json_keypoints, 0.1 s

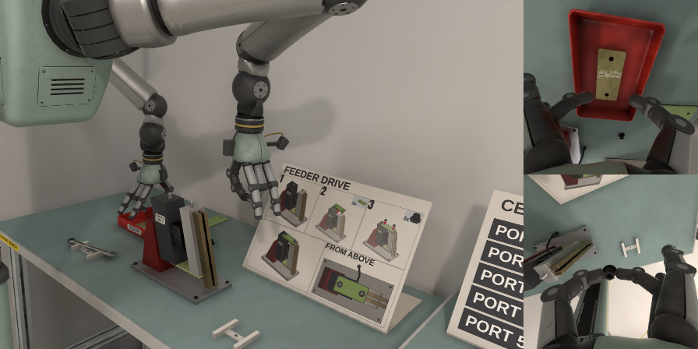R 364 -259 265, 0 0 -100, -17 -99 0, 14, tips 0 -18 130, 23 79 145, 0 14 131, -23 78 145. L 462 242 72, 0 0 -100, 99 11 0, 49, tips 0 35 133, 23 -101 130, 0 -32 134, -23 -98 133. Base. Camera -307 -938 598, 70 66 -28, 70 -71 6
{"right": {"points": [364.0, -258.6, 384.8, 367.1, -241.8, 264.8, 361.3, -275.5, 264.8], "thumb": [0.0, -17.7, 129.7], "index": [23.0, 79.2, 144.9], "middle": [0.0, 14.1, 130.9], "ring": [-23.0, 78.1, 145.0]}, "left": {"points": [462.1, 242.0, 191.6, 496.6, 246.2, 71.7, 428.0, 238.3, 71.5], "thumb": [0.0, 34.7, 132.7], "index": [23.0, -101.4, 130.1], "middle": [0.0, -32.1, 134.4], "ring": [-23.0, -97.7, 133.4]}, "base": [0.0, 0.0, 0.000]}

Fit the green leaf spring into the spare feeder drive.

{"right": {"points": [364.1, -258.5, 384.8, 366.0, -248.6, 264.8, 362.6, -268.3, 264.8], "thumb": [0.0, -11.5, 126.4], "index": [23.0, 79.8, 144.6], "middle": [0.0, 4.1, 125.9], "ring": [-23.0, 78.0, 145.1]}, "left": {"points": [476.8, 238.1, 199.8, 509.1, 245.8, 79.8, 444.6, 230.8, 79.8], "thumb": [0.0, 33.7, 132.7], "index": [23.0, -101.4, 131.1], "middle": [0.0, -28.1, 132.4], "ring": [-23.0, -101.7, 129.4]}, "base": [-0.1, 0.0, 0.000]}
